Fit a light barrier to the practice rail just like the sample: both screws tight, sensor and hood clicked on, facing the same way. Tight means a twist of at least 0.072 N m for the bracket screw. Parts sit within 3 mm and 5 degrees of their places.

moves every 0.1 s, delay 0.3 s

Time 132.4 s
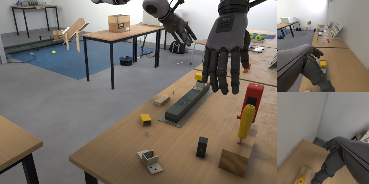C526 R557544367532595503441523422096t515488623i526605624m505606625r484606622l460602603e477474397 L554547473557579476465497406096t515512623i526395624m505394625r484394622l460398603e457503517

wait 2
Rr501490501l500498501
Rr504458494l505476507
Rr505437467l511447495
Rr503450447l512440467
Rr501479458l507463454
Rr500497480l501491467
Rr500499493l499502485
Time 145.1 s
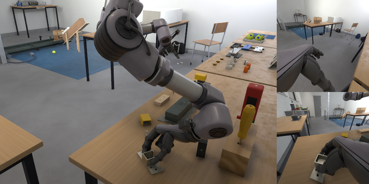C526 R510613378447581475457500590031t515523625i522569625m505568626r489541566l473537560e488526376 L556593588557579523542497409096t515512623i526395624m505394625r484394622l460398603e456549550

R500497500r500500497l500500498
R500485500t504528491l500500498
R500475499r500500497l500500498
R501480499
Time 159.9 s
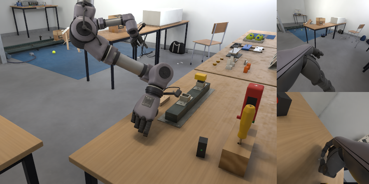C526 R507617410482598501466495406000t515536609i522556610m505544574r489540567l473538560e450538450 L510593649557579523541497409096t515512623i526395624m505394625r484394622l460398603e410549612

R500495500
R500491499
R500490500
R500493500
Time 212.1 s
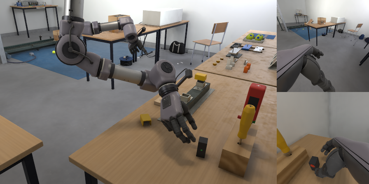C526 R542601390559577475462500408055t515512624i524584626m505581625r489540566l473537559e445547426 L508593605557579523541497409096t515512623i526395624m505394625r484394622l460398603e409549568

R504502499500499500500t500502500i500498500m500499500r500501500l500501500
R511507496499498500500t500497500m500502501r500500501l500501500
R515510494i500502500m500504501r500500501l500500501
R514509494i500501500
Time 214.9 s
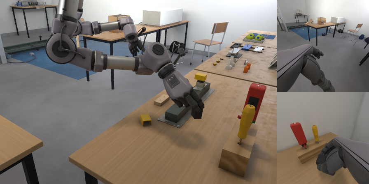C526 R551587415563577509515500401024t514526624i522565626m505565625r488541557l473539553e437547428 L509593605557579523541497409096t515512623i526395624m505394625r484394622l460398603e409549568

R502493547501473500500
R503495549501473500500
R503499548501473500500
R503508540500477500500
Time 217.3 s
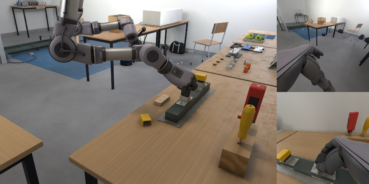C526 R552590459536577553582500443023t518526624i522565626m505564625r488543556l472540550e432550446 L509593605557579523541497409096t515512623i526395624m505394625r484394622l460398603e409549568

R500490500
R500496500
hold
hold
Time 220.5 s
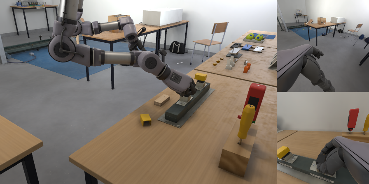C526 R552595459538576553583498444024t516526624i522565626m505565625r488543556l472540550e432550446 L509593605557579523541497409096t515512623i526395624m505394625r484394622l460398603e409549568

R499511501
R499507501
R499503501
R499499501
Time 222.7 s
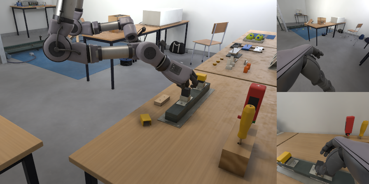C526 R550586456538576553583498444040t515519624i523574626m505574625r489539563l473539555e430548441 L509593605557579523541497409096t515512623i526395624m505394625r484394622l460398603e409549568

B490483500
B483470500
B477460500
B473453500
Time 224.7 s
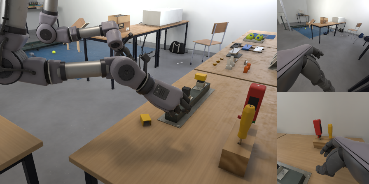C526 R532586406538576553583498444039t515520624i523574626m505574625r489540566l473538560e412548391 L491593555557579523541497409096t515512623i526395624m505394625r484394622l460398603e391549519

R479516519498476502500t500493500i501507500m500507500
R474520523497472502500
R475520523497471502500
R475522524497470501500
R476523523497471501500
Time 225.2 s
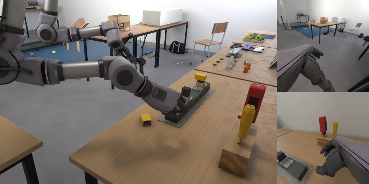C526 R527589411527577558591499459045t515517624i523577626m505577625r489540566l473538560e410547388 L491593555557579523541497409096t515512623i526395624m505394625r484394622l460398603e391549519

R477527521497474501500
R481528518498478501500
R489517511499487500500
R496506504
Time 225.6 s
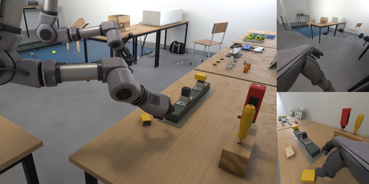C526 R515599421500581559600499500052t515513624i524580626m505581625r489540566l473538560e411546384 L491594555557579523541497409096t515512623i526395624m505394625r484394622l460398603e391549518

hold
hold
hold
hold
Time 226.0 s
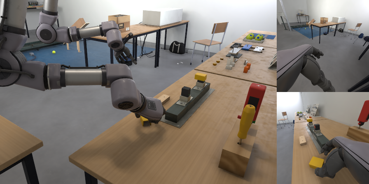C526 R510607426488582556598499521053t515513624i524580626m505581625r489540566l473538560e413547385 L491593555557579523541497409096t515512623i526395624m505394625r484394622l460398603e391549518

R500501500
hold
hold
hold
R499506506500501501500
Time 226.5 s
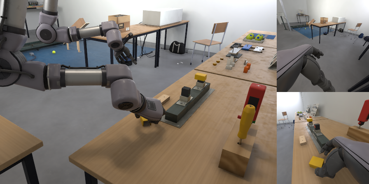C526 R509607426488582556598500521053t515513624i524580626m505581625r489540566l473538560e413547385 L491593555557579523541497409096t515512623i526395624m505394625r484394622l460398603e391549518

R498512511500502501500
R498514513
R498512510t500503500i500498500m500498500
R499509507t500506500i500495500m500495500
R499506506i500495500
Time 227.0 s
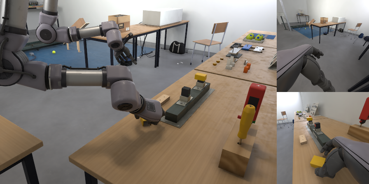C526 R509610428488582556598501520053t515513624i524580626m505581625r489540566l473538560e413548389 L491593555557579523541497409096t515512623i526395624m505394625r484394622l460398603e391549518

Rt500505500i499494500m500495500
Rt500504500i499494500m500495500
Rt500504500i499494500m500495500
Rt500504500i499494500m500495500
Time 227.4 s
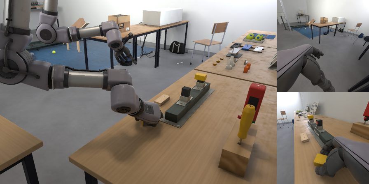C526 R508614432488582556598501519044t515518624i523576626m505576625r489540566l473538560e414549394 L491593555557579523541497409096t515512623i526395624m505394625r484394622l460398603e391549518

Rt500504500i499494500m500495500
Rt500501500i500498500m500495500
Ri500497499m500499500
Rt501516496i499491497m500494497r500500499l500500499
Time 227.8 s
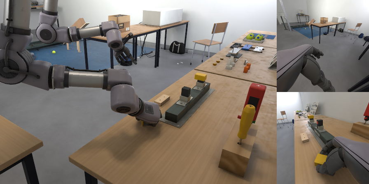C526 R508614432488582556598500519033t515522625i522569626m505570625r489540566l473538560e414549394 L491593555557579523541497409096t515512623i526395624m505394625r484394622l460398603e391549518

Rt503531490i499484495m500488495r500500497l500500497
Rt504541484i498480493m500483493
R500498500t504539484i498479493r500500497l500500498
R500486500m500483493r500500497l500500498
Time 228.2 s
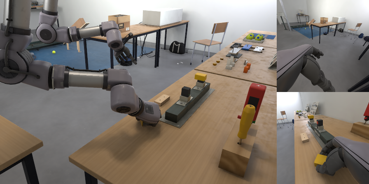C526 R508614432488582556598500519030t515522625i522567625m505568625r489540566l473538559e414549394 L491593555557579523541497409096t515512623i526395624m505394625r484394622l460398603e391549518

R500475500t506538484l500500498
R500481500m500482492r500500497l500500498
hold
Ri498478492r500501497l500501498
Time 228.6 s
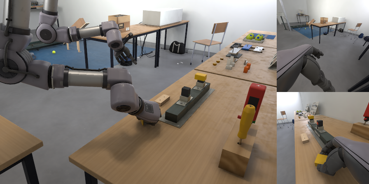C526 R508611432489582556598500519027t514525624i522567625m505568625r489540562l473538556e413549394 L491593555557579523541497409096t515512623i526395624m505394625r484394622l460398603e391549518

R500500500
B500501500
Rr500501499l500501498 B501506500
B503514500
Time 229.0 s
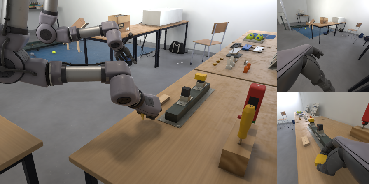C526 R508607432488582556598501519027t515525624i522567626m505568625r488540558l473539553e411549394 L491593555557579523541497409096t515512623i526395624m505394625r484394622l460398603e391549519

B505524500
Rr500502499l500501499 B507534500
B508543500
B509551500
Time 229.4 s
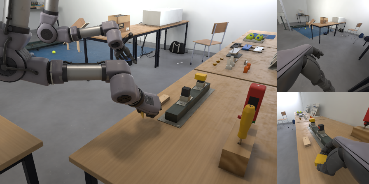C526 R508607436488582556598501519027t515525624i522567626m505568625r488542556l472540551e412549396 L491594559557579523541497409096t515512623i526395624m505394625r484394622l460398603e391549521

B511557500
B512560499
B513564499
B513566500
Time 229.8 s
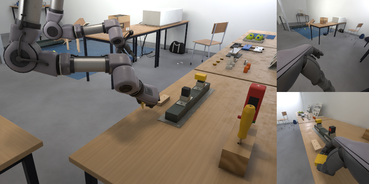C526 R508607456488582556598501519027t515525624i522567626m505568625r488543556l472540551e412549415 L491593580557579523541497409096t515512623i526395624m505394625r484394622l460398603e391549540

B512565500
B512564500
B512561500
B511555500
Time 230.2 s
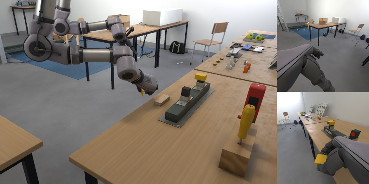C526 R509607485489582556598500519027t515525624i522567626m505568625r488543556l472540551e412549443 L491593609557579523541497409096t515512623i526395624m505394625r484394622l460398603e392549568

B509548499
B507541499
B506532500
B505524500
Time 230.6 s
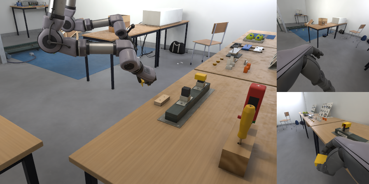C526 R509607512489582556598500519027t515525624i522567626m505568625r488543556l472540551e412549471 L492593635557579523541497409096t515512623i526395624m505394625r484394622l460398603e392549596

B503513500
hold
hold
hold
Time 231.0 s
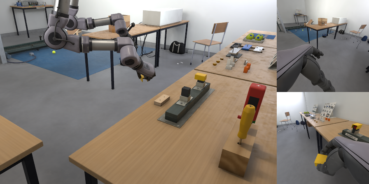C526 R509607525489582556598500519027t515525624i522567626m505568625r488543556l472540551e412549486 L492593649557579523541497409096t515512623i526395624m505394625r484394622l460398603e392549611

hold
hold
hold
R508488486500514500500t507538484
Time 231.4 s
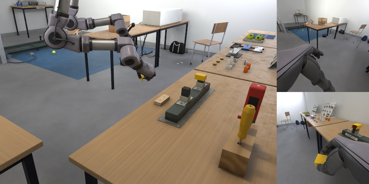C526 R509607525489582556598500519027t515525624i522567626m505568625r488543556l472540551e412549487 L492593648557579523541497409096t515512623i526395624m505394625r484394622l460398603e392549612

R515477472500529500500
R517476466500535500500
R519480466500537500500
R519483468500536499500
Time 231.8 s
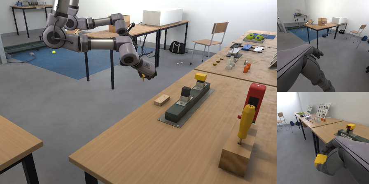C526 R512603521497582557600501505027t516525624i522567626m505567625r488543556l472540551e411548486 L492593648557579523541497409096t515512623i526395624m505394625r484394622l460398603e392549612

R520484468500537499500
R520485468500537500500
R521486468499537500500
R521487469499536499500
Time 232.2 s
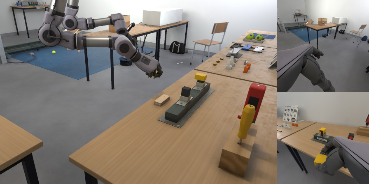C526 R521595506527581552588501453027t517525624i522567626m505567625r488543556l472540551e405547491 L492593648557579523541497409096t515512623i526395624m505394625r484394622l460398603e392549612

R521487468499538499500t503538484m500483493
R522487468500538500500
R523488468500538500500
R523489468499537500500
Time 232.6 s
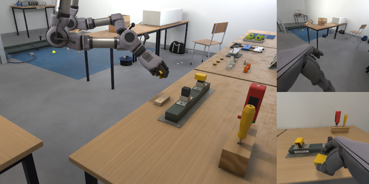C526 R531589491549581531551501414027t517525624i522567626m505567625r488543556l472540551e411549497 L492593648557579523541497409096t515512623i526395624m505394625r484394622l460398603e392549612

R522490469499536500500
R523491468499537500500
R524493468499537501500
R522502472500533501500
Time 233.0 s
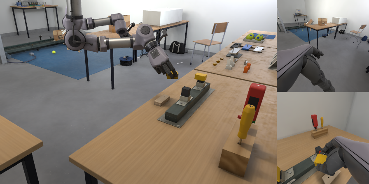C526 R541584476558581500498502400027t515525624i522567626m505567625r488543556l472540551e429553499 L492593648557579523541497409096t515512623i526395624m505394625r484394622l460398603e392549612

R518510477500527500500
R509510486499516500500
R502506496
R499505500500501501500
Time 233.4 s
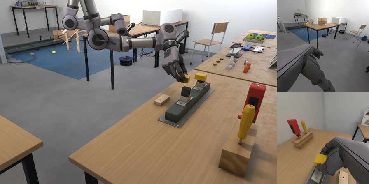C526 R550583462551581472450502414027t515525624i522567626m505567625r488543556l472540551e455551498 L492593648557579523541497409096t515512623i526395624m505394625r484394622l460398603e392549612

R500503500
R501501500
hold
hold
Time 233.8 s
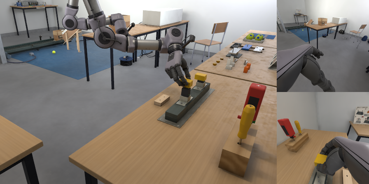C526 R551586460548581467442501419027t515525624i522567626m505567625r488543556l472540551e462549497 L492593648557579523541497409096t515512623i526395624m505394625r484394622l460398603e392549612

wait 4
R500499499
hold
hold
hold
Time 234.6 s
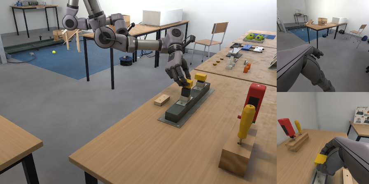C526 R551586460548581467442501418027t515525624i522567626m505567625r488543556l472540551e462549497 L492593648557579523541497409096t515512623i526395624m505394625r484394622l460398603e392549612

R499503501499500500500
R500506501498500501500
R500507501
R500505501
R500505500
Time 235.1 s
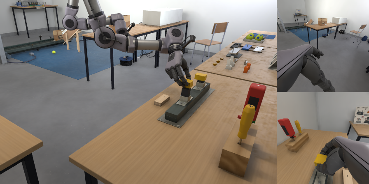C526 R551587459548581466442500418027t515525624i522567626m505567625r488543556l472540551e462549497 L492593648557579523541497409096t515512623i526395624m505394625r484394622l460398603e392549612

R500506500
hold
hold
hold
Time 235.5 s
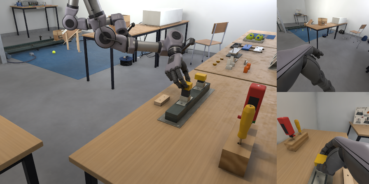C526 R551589460547581465442499419027t515525624i522567626m505567625r488543556l472540551e463549498 L492593648557579523541497409096t515512623i526395624m505394625r484394622l460398603e392549612

R500505500
R500510500
R500512500
R500511500
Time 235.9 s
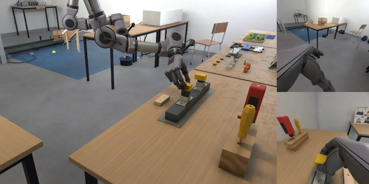C526 R551590460547581465442499418027t515525624i522567626m505567625r488543556l472540551e463549498 L492593648557579523541497409096t515512623i526395624m505394625r484394622l460398603e392549612

R500509500
R499511500
hold
hold
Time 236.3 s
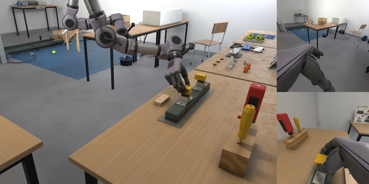C526 R551594460548581465442499419027t515525624i522567626m505567625r488543556l472540551e463549498 L492593648557579523541497409096t515512623i526395624m505394625r484394622l460398603e392549612

R500506500
R500502500
R500499500
R500497500500500500500
